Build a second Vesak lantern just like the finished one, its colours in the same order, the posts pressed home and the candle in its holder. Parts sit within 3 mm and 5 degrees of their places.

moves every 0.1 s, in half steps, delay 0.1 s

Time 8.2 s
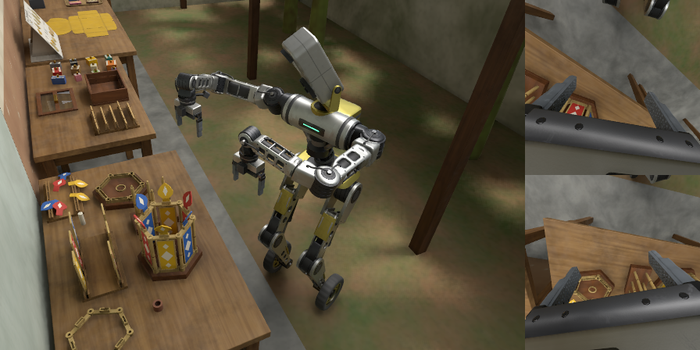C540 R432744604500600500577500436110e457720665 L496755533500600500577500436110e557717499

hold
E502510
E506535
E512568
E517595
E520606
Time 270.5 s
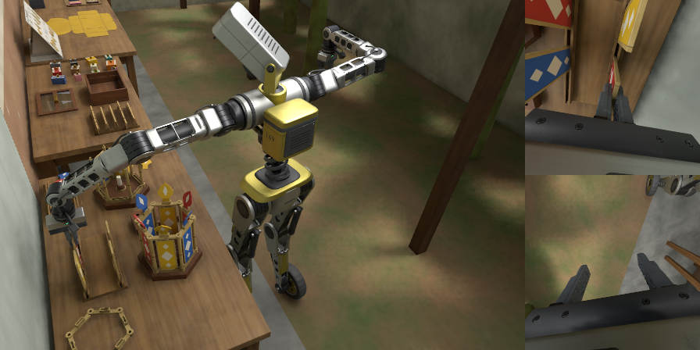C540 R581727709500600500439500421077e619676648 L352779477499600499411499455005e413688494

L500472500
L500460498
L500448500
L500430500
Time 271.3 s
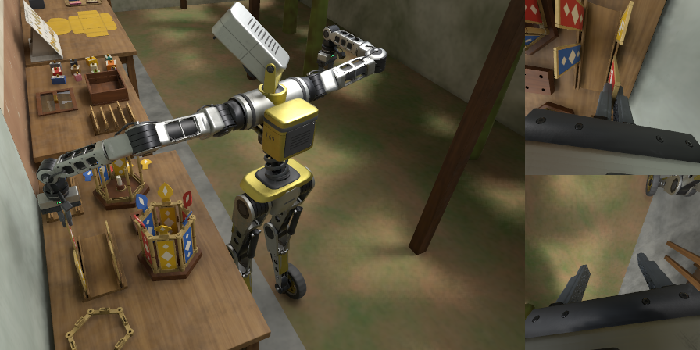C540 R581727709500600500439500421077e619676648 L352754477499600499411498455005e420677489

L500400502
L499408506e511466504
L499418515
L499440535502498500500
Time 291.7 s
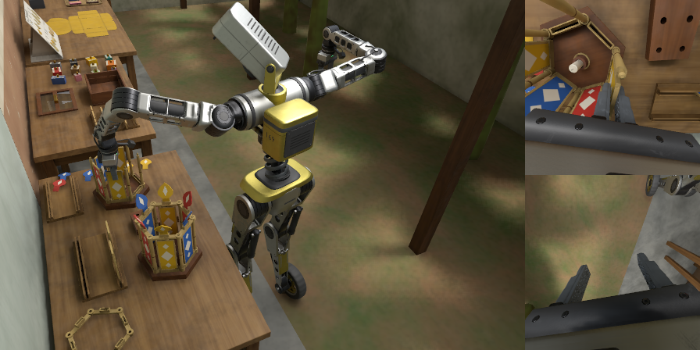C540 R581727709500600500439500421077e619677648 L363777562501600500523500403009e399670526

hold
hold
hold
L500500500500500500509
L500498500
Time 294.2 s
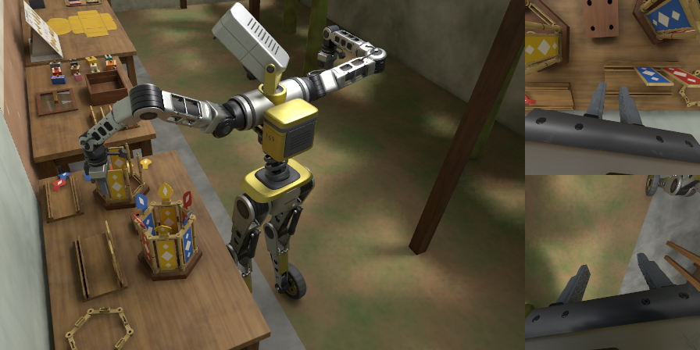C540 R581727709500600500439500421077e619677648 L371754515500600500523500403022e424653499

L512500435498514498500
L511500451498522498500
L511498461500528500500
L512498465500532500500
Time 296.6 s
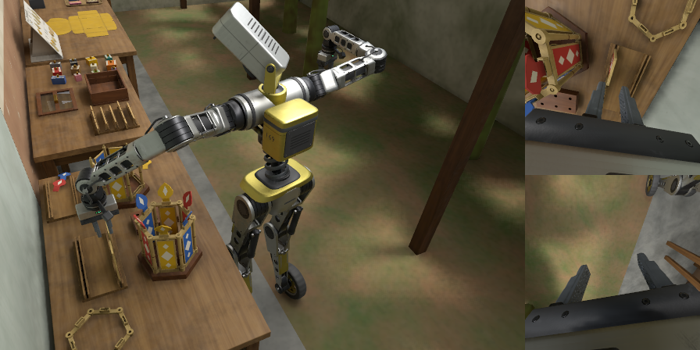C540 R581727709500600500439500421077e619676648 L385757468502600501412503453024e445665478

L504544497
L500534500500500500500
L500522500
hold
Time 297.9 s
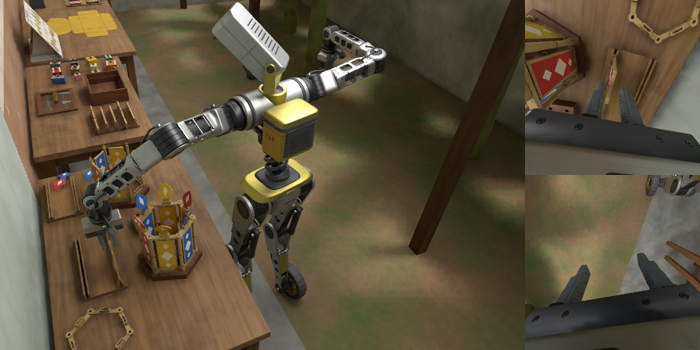C540 R581727709500600500439500421077e619677648 L387771467501600500410501456024e441670478

L502534502500500502500
L502528500
L502518500
L500510500
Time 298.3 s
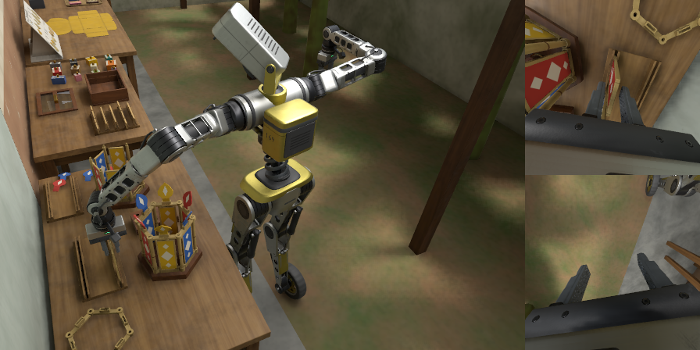C540 R581727709500600500439500421077e619677648 L388778468500600500410500456024e439673478

hold
L500502500
hold
hold
L500500500500500500476
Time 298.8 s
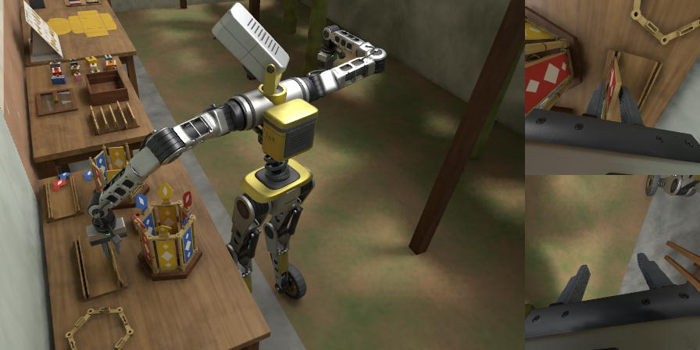C540 R581727709500600500439500421077e619677648 L388779468500600500410500456024e439674478

hold
hold
hold
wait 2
L500496500
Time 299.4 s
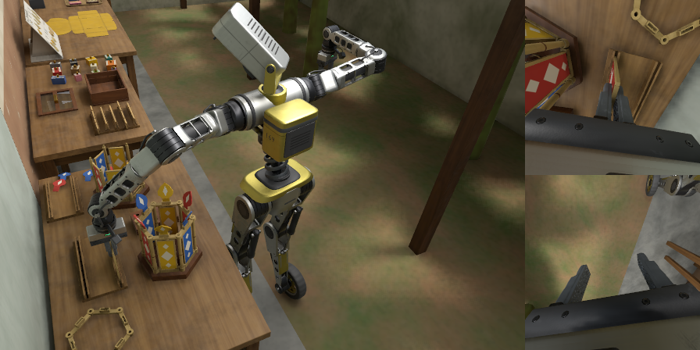C540 R581727709500600500439500421077e619677648 L387779468500600500410500456005e439674478

L500490500
L500482500
L500474500
L500462500
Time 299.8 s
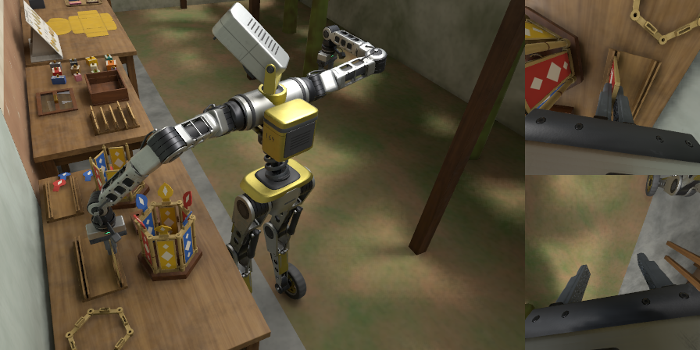C540 R581727709500600500439500421077e619677648 L387776468500600500410500456005e439673478

L500450500
L500432500
L500418500
L500408500
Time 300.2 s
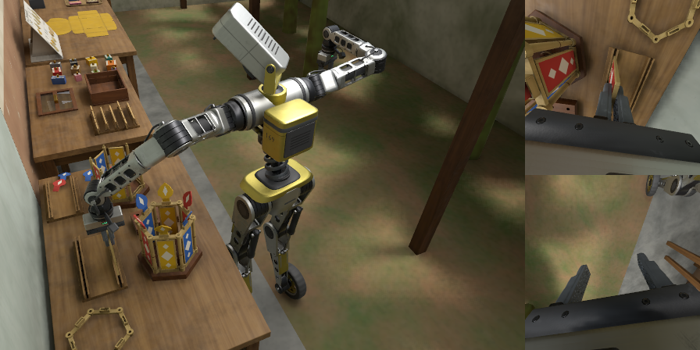C540 R581727709500600500439500421077e619677648 L387764468500600500410499456005e444668478

L500404500e529454511
L500400500
L498400502
L499406506
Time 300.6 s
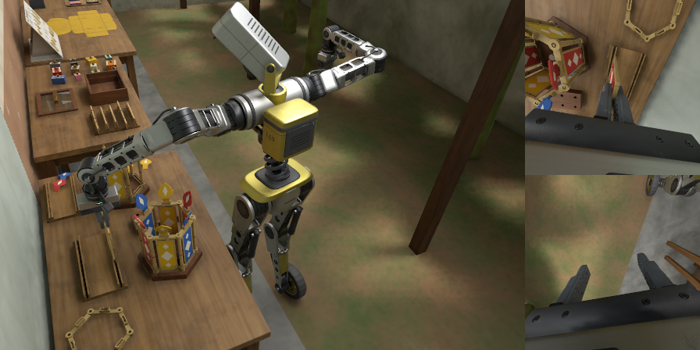C540 R581727709500600500439500421077e619676648 L387743468500600500410499456005e451658480

L497416515
L490438533
L483460550
L477482568e480478522
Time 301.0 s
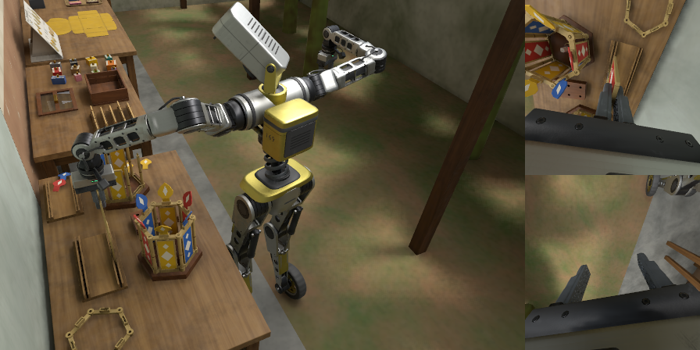C540 R581727709500600500439500421077e619676648 L386727473500600500410500456005e454652483

L473494581
L470500587
L472500587
L474502587
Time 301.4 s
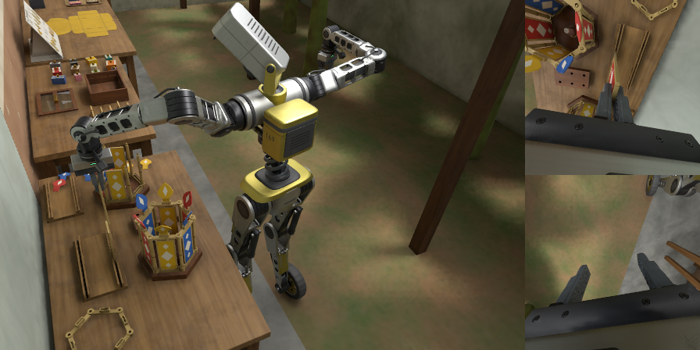C540 R581727709500600500439500421077e619677648 L380726490500600499410500456005e449648487

L476502588e467506508
L480500587500498500500
L485498589500494500500
L491500587500492500500
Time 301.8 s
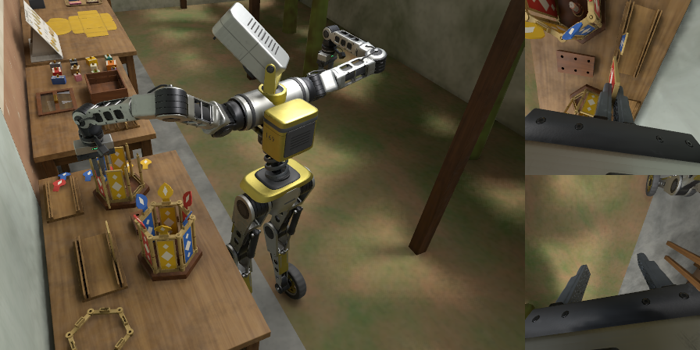C540 R581727709500600500439500421077e619677648 L376726508500600499411500455005e442648490

L495500589502492500500
L497500590502492500500
L497500590502492500500
L497500590500492500500
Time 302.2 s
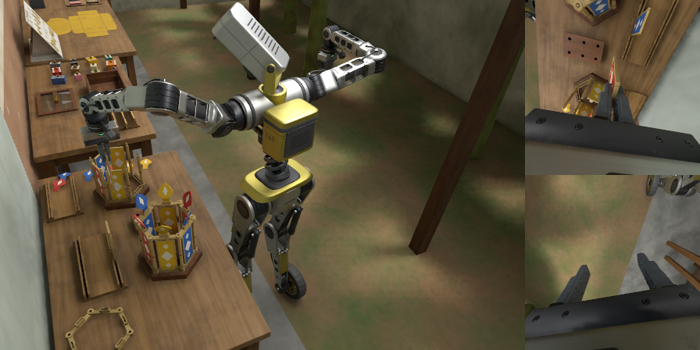C540 R581727709500600500439500421077e619677648 L375726527500600499414500449005e435647495

L497500590500492500500e463494538
L499500590502492500500
L500500592502492500500
L499500590502492500500e463494550
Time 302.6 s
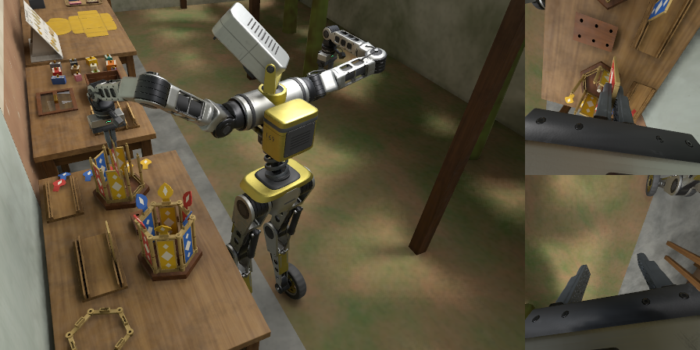C540 R581727709500600500439500421077e619677648 L374726547501600499417500444005e427646503

L497500590500490500500
L497498590500490502500
L498498592502492502500
L498498592502492500500e466508556
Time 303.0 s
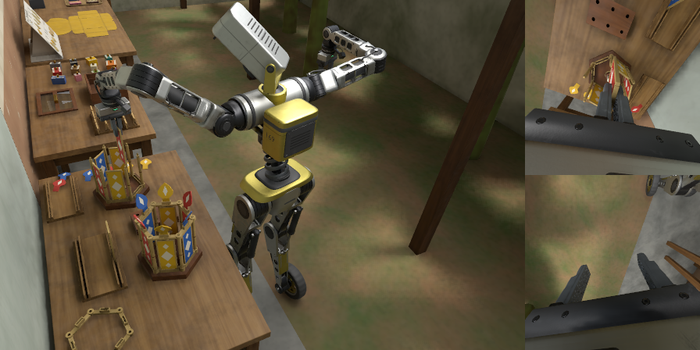C540 R581727709500600500439500421077e619677648 L374726566500600499421499439005e419645515

L498498592502492500500e464516556
L499500588500492500500e465520552
L500502582500492500500e469522551
L499514567502494500500
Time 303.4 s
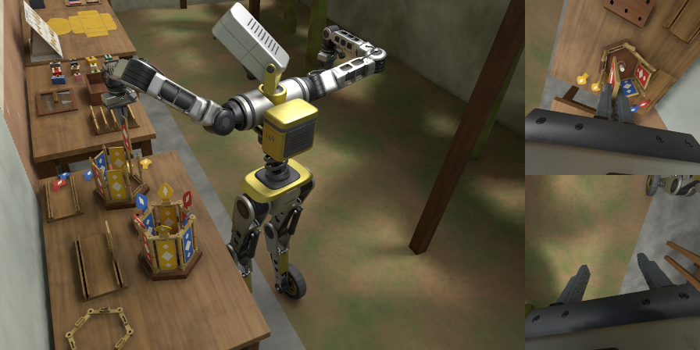C540 R581727709500600500439500421077e619677648 L374726585501600499425500434005e412647527

L499528549502496500500e478520535
L499546527e477530517
L498564509
L498576502
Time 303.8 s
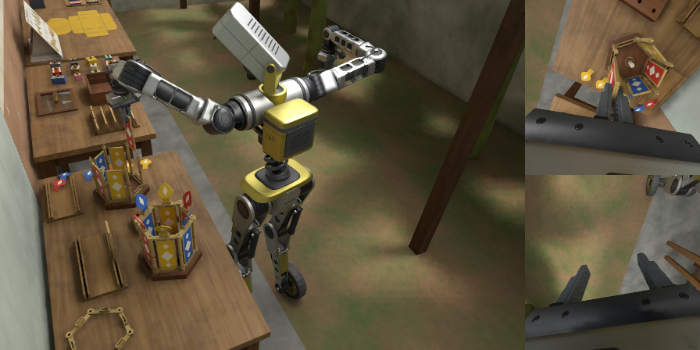C540 R581727709500600500439500421077e619677648 L374733594501600499427500432005e407652535

L498582502500500502500
L500586502
L500586500
L500582500
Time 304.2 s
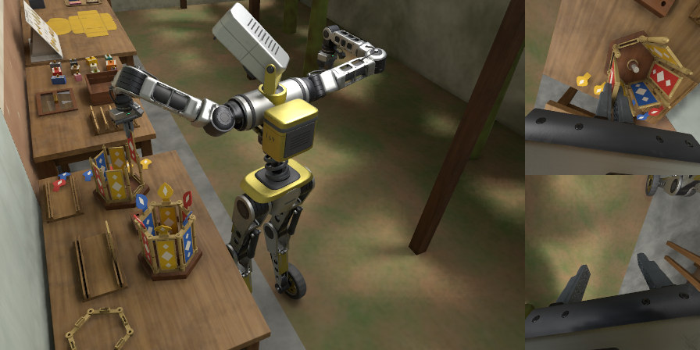C540 R581727709500600500439500421077e619677648 L373751594501600499427500432005e403659539

L498574500
L498560500
L500546500
L500532500
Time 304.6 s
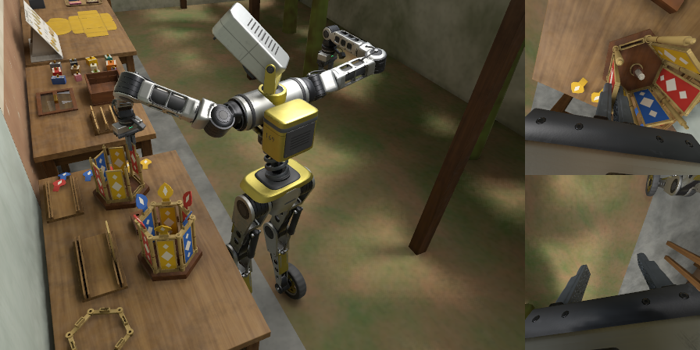C540 R581727709500600500439500421077e619677648 L373765594501600499427500432005e399666544

L500522500
L500512500
L500506500
L500502500
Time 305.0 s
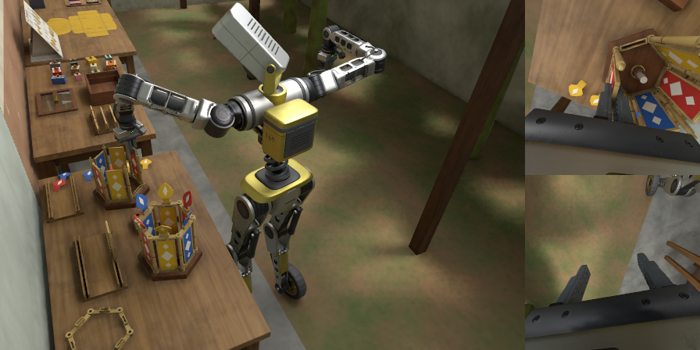C540 R581727709500600500439500421077e619677648 L373770594501600499427500432005e398668545

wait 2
L500502500
L500504500
L500506500
L498508498
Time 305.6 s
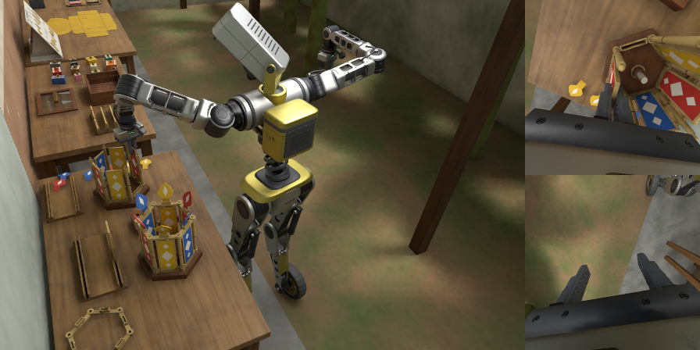C540 R581727709500600500439500421077e619677648 L373770594501600499427500432005e398669546

L498508498
L500508500
L500508502
L500508500
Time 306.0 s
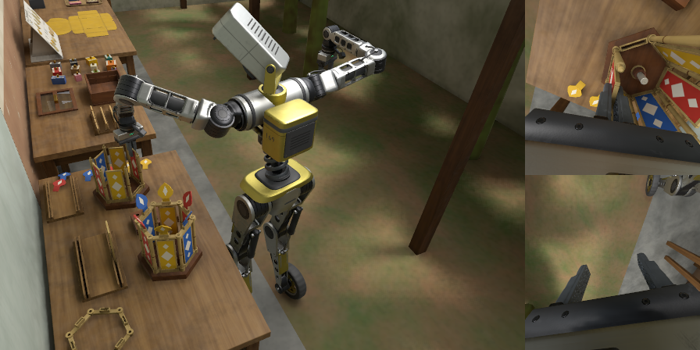C540 R581727709500600500439500421077e619677648 L373772594501600499427500432005e398670546

L500512500
L500516500
L502522498
L503526495
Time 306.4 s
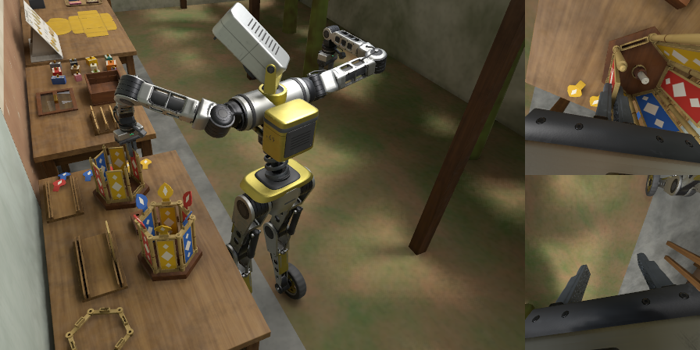C540 R581727709500600500439500421077e619677648 L373772595500600499427500432006e398670547

L505526493
L505524493
hold
hold
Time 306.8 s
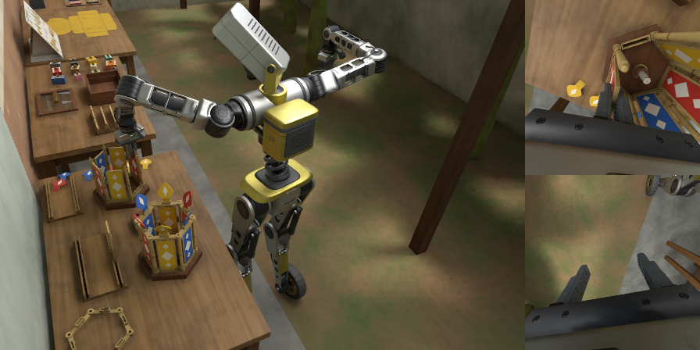C540 R581727709500600500439500421077e619677648 L372774595499600500427499432006e397671548

hold
L505516493500498498515
L505516493500498498504
hold
